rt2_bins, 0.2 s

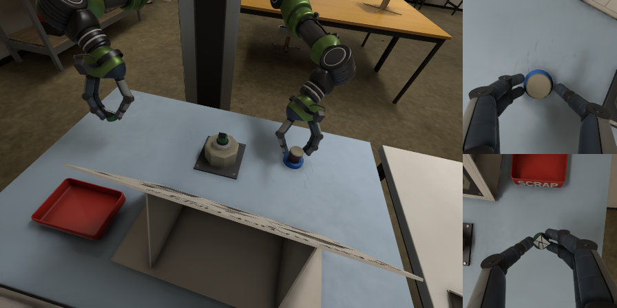R 451 -310 942, 38 -9 -92, -24 -97 0, 17, tips 0 -17 145, 12 17 146, -12 16 146. L 558 176 870, 42 -3 -91, -8 -100 0, 48, tips 0 33 145, 12 -32 146, -12 -32 147. Base. Camera 937 -124 1316, -64 18 -75, 18 98 9

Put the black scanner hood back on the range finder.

0 128 128 128 128 128 128 251 128 128 128 128 128 128 128 128 128 128 128 122 128 128 128 158 128 128 128 128 128 128 128 128 128 128 128 128
